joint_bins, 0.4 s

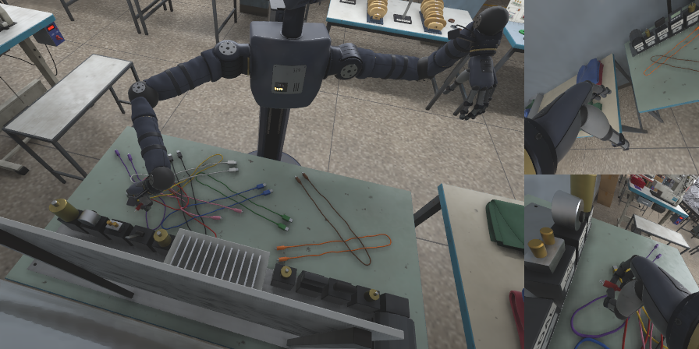R joints 75 64 -91 84 -127 99 -30, 517 -547 33, 22 -14 -97, -53 -85 0, 2, tips 18 34 107, 19 56 107, 7 45 63, -10 43 56, -22 42 51. L joints -6 83 62 107 91 -109 12, 354 497 376, 0 0 -100, -100 0 0, 96, tips 15 12 123, 21 -106 124, 4 -106 125, -13 -107 122, -28 -104 102. Torso joints 657. Base. Camera 954 -179 862, -57 8 -82, 6 100 5

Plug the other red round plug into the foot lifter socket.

128 131 128 125 127 125 124 1 129 129 127 127 129 128 128 128 128 128 128 128 128 128 128 128 128 128 128 128 128 128 255 128 128 128 128 128 128 128 128 128 128 128 128 128 128 128 128 128 128 128
